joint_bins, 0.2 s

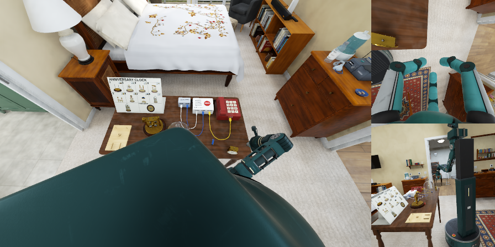R joints -8 23 87 25 -107 62, 558 83 199, 42 -12 -90, 54 -76 35, 33, tips 0 -25 153, 22 13 153, -22 12 152. Torso joints 821. Base. Head 64 60. Camera 59 60 919, 22 45 -87, 90 -44 0

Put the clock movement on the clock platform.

121 133 122 144 127 164 58 128 128 128 128 128 128 128 128 128 128 128 128 128 128 128
